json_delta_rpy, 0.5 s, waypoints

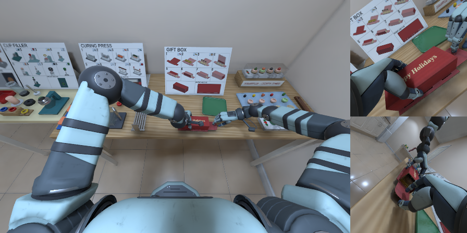R 479 -241 32, 2 38 -92, 4 92 38, 16, tips 13 19 105, 13 59 106, 5 36 63, -9 33 55. L 484 -87 49, -2 -31 -95, -100 5 0, 58, tips 12 -5 104, 17 -75 105, 3 -76 105, -10 -76 102. Base. Head 0 54. Camera 128 -3 606, 58 0 -82, 0 -100 0

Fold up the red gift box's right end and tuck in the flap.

{"right": {"position": {"x": -1.0, "y": 2.5, "z": -10.1}, "rotation": {"roll": 0.0, "pitch": -0.1, "yaw": 0.0}, "grip": 0.13, "thumb": {"thumb_x": 0.0, "thumb_y": 4.5, "thumb_z": 0.0}, "index": {"index_x": 0.0, "index_y": -4.5, "index_z": 0.0}, "middle": {"middle_x": -0.1, "middle_y": -0.2, "middle_z": -0.4}, "ring": {"ring_x": 0.0, "ring_y": -0.1, "ring_z": 0.0}}, "left": {"position": {"x": -0.4, "y": 0.0, "z": 0.6}, "rotation": {"roll": 0.3, "pitch": -0.2, "yaw": 0.0}, "grip": 0.54, "thumb": {"thumb_x": 2.0, "thumb_y": -43.1, "thumb_z": -11.9}, "index": {"index_x": -0.5, "index_y": 27.1, "index_z": -3.9}, "middle": {"middle_x": 0.5, "middle_y": 12.9, "middle_z": -1.9}, "ring": {"ring_x": 0.0, "ring_y": 5.3, "ring_z": 0.4}}, "base": {"forward": -0.1, "left": 0.3, "turn_left": 0.0}}
